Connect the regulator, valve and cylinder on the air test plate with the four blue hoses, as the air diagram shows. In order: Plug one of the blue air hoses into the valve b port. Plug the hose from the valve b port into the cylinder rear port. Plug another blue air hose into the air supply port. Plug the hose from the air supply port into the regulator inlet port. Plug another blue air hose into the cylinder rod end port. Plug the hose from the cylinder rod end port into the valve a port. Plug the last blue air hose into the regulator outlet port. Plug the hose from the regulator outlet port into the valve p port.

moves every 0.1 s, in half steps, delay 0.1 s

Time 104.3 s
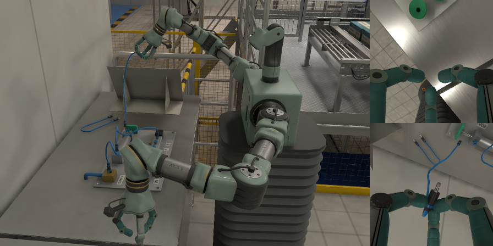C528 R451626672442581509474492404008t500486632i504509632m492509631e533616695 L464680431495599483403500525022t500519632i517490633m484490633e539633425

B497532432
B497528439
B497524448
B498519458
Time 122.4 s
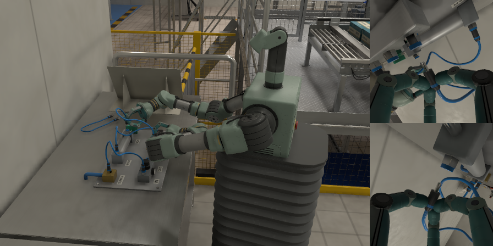C528 R429696635425520438562490422007t500487633i504509632m493509632e541690649 L463701607410524536464504407007t500515631i504492630m492492630e479671529

Lt500484490i486516482m516514483
hold
hold
R503496496 L503498496
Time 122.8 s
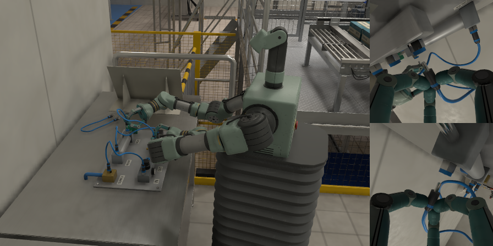C528 R429697635424520438562490422008t500486633i504509632m493509632e541690648 L463703607408520535466506406007t500515632i504492630m492492630e480673530

hold
R502496495 L503498494
hold
hold
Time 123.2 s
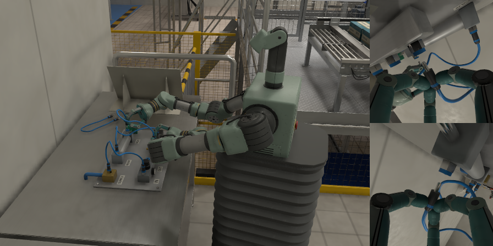C528 R429697635425520438562490422008t500486633i504509632m493509632e541690648 L463703607408520535466506406007t500515632i504492630m492492630e480673529

R503496494
hold
R503496496
hold
